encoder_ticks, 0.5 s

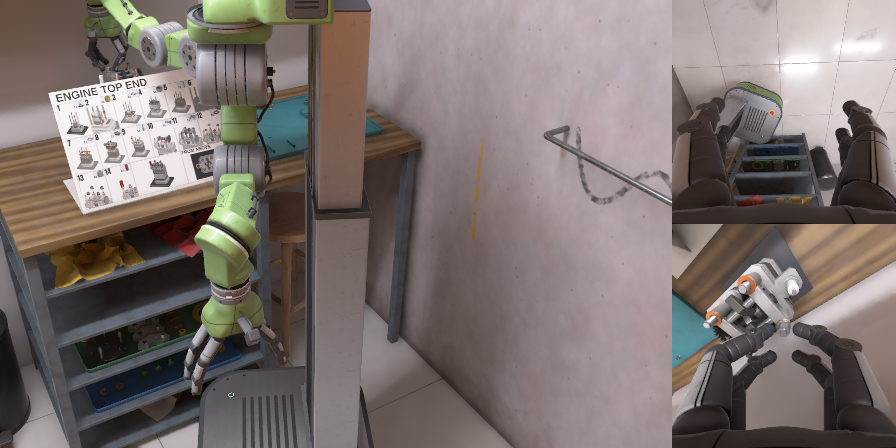R joints 49 37 33 48 52 -146 14, 441 -657 1026, -2 -14 -99, 99 -13 0, 19, tips 19 -18 146, 18 18 146, -18 17 146, -18 -17 147. L joints 87 -62 93 76 129 136 -116, 96 467 925, 0 0 -100, 93 37 0, 126, tips 18 74 147, 18 -74 147, -18 -74 147, -18 74 147. Torso joints 741. Base. Camera 53 1374 1782, -11 -83 -54, -99 11 2
2608,2467,2419,2597,2640,385,2211,19,19,-18,146,18,18,146,-18,17,146,-18,-17,147,3038,1345,3104,2911,3516,3597,724,126,18,74,147,18,-74,147,-18,-74,147,-18,74,147,741,0,0,2048

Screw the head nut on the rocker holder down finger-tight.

2644,2424,2354,2776,2748,424,1455,19,19,-17,147,18,17,146,-18,16,146,-18,-17,147,3039,1345,3104,2911,3516,3597,724,126,18,74,147,18,-74,147,-18,-74,147,-18,74,147,741,0,0,2048
